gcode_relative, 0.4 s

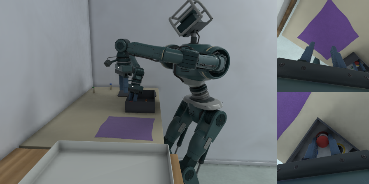R 405 -118 874, 27 11 -95, 38 -93 0, 29. L 560 159 1045, 0 0 -100, 0 -100 0, 45. Base. Camera 895 1083 1284, -39 -88 -25, -91 41 0

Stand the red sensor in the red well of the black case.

T1 G91 G1 X0.0 Y0.1 Z-2.3 A0.0 B0.0 C0.0 S0.2
